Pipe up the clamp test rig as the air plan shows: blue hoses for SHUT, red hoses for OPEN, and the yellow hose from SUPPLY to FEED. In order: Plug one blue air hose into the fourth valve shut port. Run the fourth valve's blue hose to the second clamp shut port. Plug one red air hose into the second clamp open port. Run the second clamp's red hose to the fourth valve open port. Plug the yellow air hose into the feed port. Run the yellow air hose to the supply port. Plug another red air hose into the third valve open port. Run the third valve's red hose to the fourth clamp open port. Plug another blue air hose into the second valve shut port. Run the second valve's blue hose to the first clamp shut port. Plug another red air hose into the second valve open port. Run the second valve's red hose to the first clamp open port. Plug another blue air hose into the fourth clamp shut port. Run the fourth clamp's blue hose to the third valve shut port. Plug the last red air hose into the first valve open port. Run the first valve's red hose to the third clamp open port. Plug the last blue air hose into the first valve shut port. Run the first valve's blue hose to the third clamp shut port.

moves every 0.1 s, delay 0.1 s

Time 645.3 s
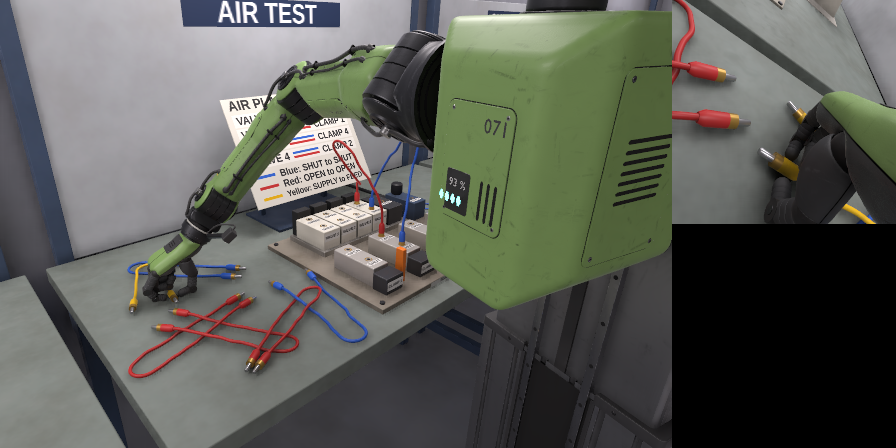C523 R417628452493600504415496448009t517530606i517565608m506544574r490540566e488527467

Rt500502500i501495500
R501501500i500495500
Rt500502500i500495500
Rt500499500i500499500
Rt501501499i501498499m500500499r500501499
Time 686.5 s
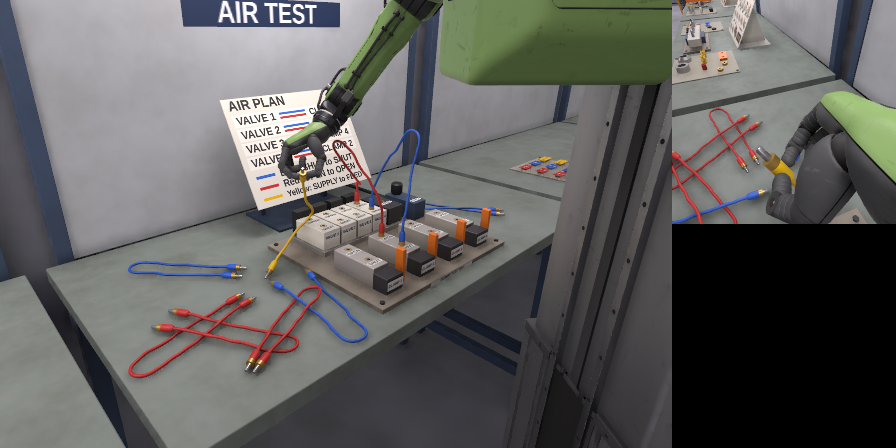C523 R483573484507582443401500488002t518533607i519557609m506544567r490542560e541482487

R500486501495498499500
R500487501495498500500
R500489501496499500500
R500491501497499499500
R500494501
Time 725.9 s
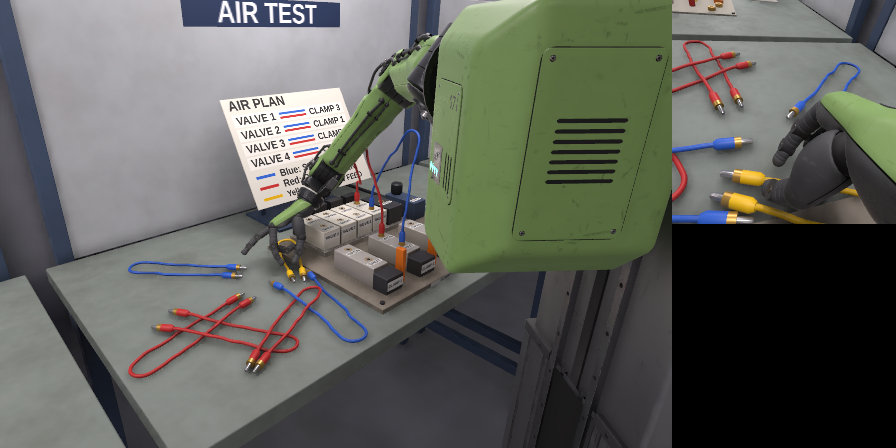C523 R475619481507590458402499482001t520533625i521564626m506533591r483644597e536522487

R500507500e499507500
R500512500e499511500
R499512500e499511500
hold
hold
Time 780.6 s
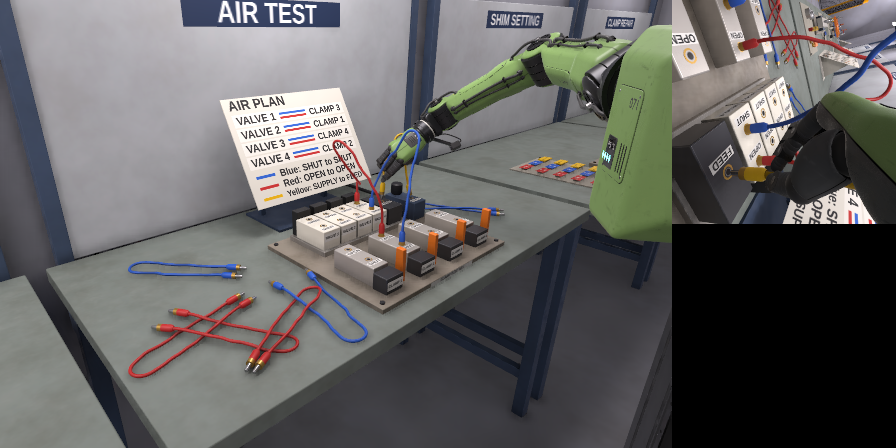C523 R535591547447579530445495416000t519539624i521557626m506532590r490539607e616515513

hold
hold
hold
hold
hold
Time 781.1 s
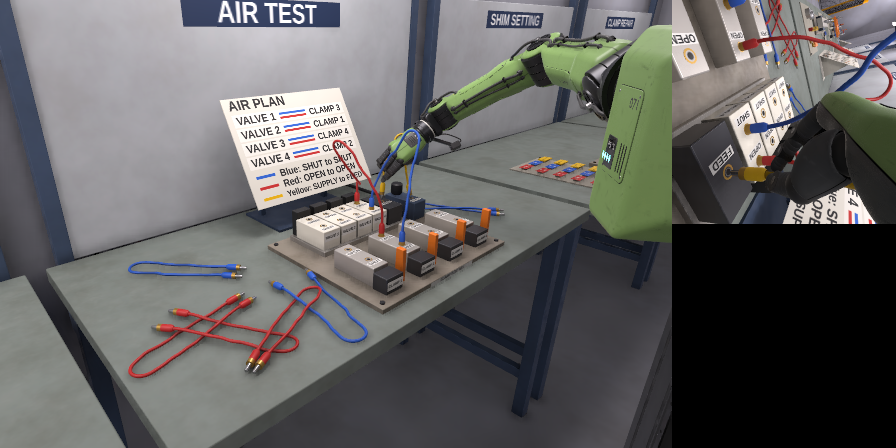C523 R535591547447579530445495416000t519539624i521557626m506532590r490539607e616515513

hold
hold
hold
hold
hold
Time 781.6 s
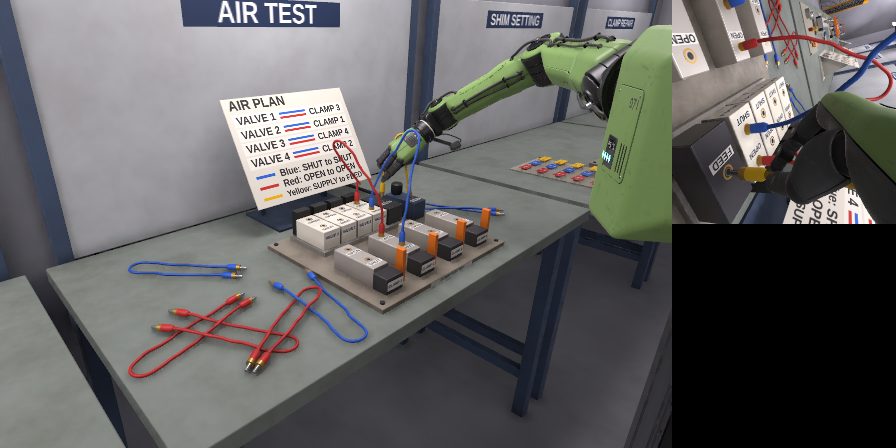C523 R535591547447579530445495416000t519539624i521557626m506532590r490539607e616515513

hold
hold
hold
hold
hold
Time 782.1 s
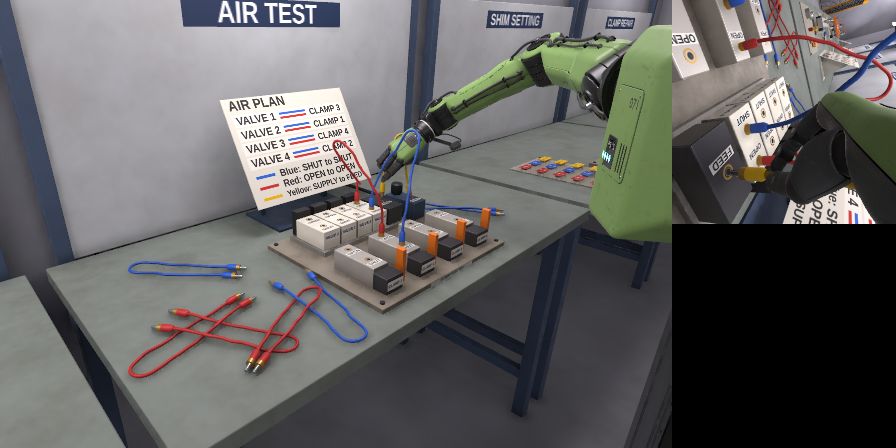C523 R535591547447579530445495416000t519539624i521557626m506532590r490539607e616515513

hold
hold
hold
hold
hold
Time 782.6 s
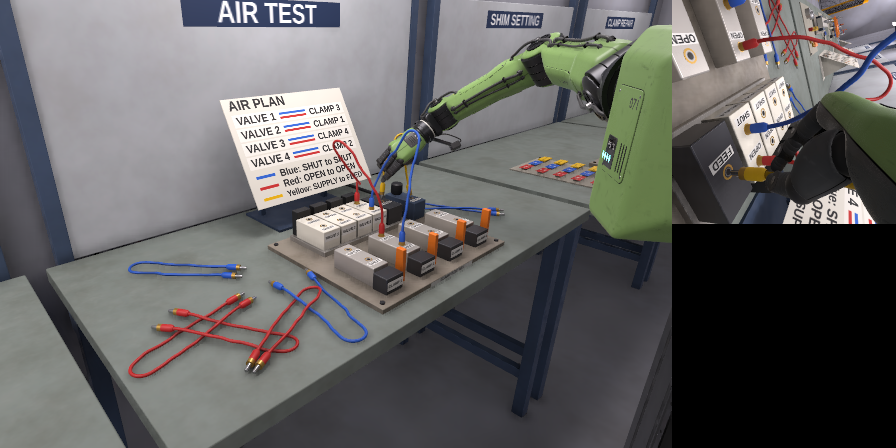C523 R535591547447579530445495416000t519539624i521557626m506532590r490539607e616515513

hold
hold
hold
hold
hold
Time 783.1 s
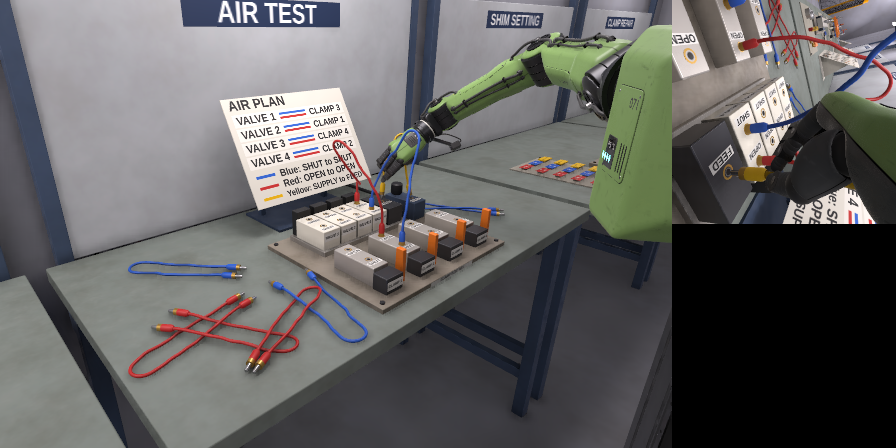C523 R535591547447579530445495416000t519539624i521557626m506532590r490539607e616515513

hold
hold
hold
hold
hold
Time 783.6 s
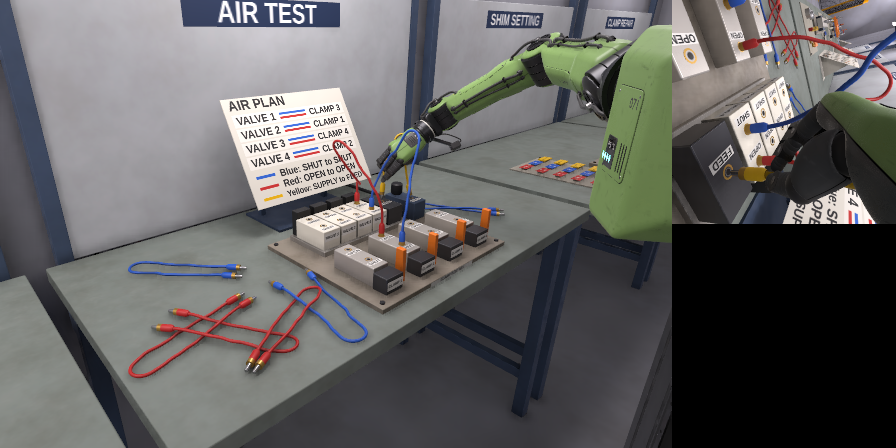C523 R535591547447579530445495416000t519539624i521557626m506532590r490539607e616515513

hold
hold
hold
hold
hold
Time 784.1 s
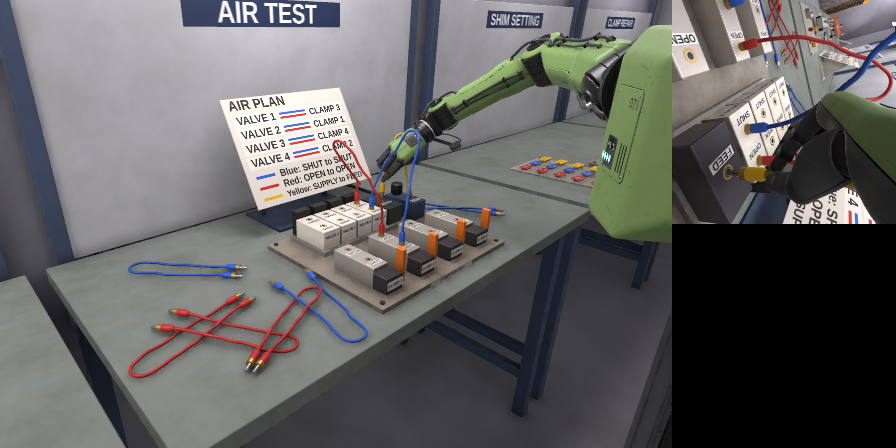C523 R535591547447579530445495416000t519539624i521557626m506532590r490539607e616515513

hold
hold
hold
hold
hold
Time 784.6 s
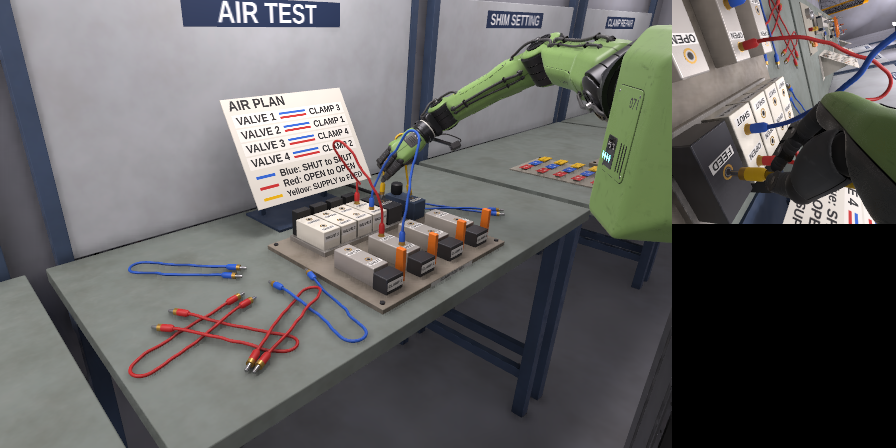C523 R535591547447579530445495416000t519539624i521557626m506532590r490539607e616515513

hold
hold
hold
hold
hold
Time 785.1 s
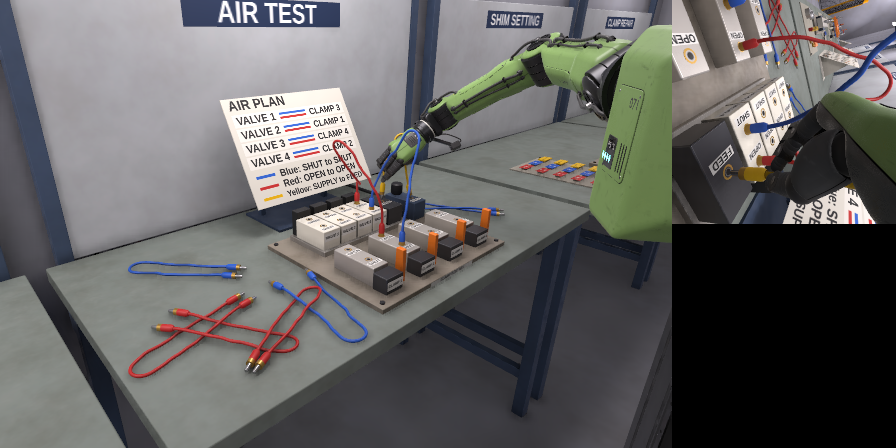C523 R535591547447579530445495416000t519539624i521557626m506532590r490539607e616515513

hold
hold
hold
hold
hold
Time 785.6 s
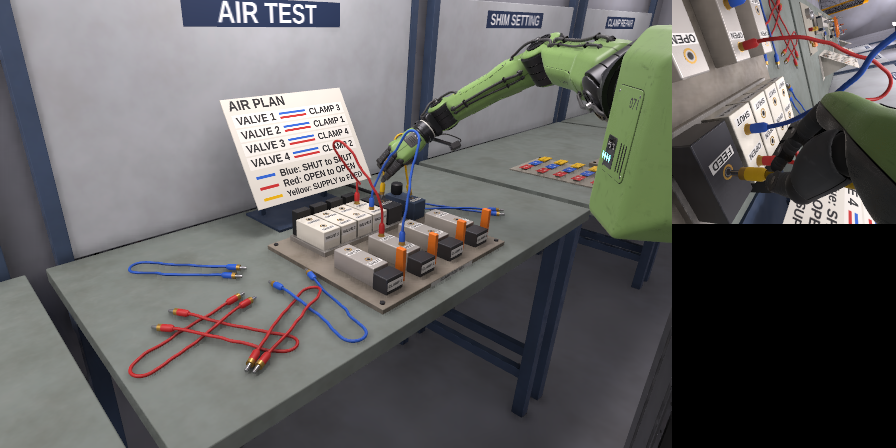C523 R535591547447579530445495416000t519539624i521557626m506532590r490539607e616515513

hold
hold
hold
R500501499500501500500
R500502499
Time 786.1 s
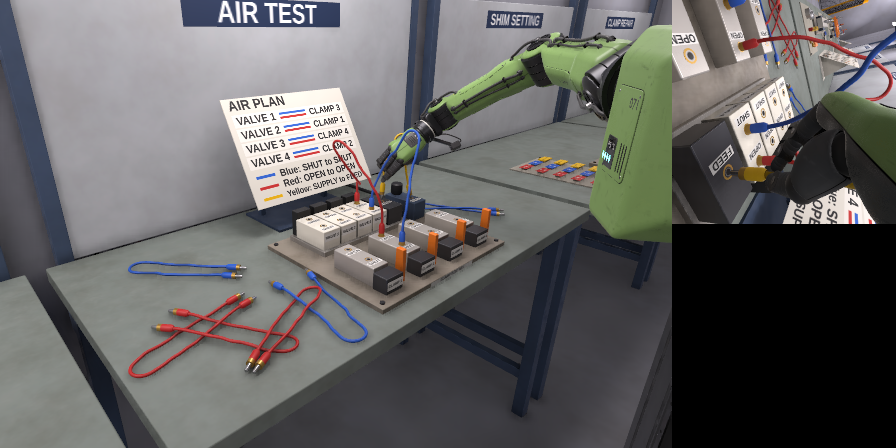C523 R535591547447579530445495416000t519539624i521557626m506532590r490539607e616515513

R500503499500501500500
R500503499500501500500
R500502499500501500500
R499502499500501500500
R499502499500502500500
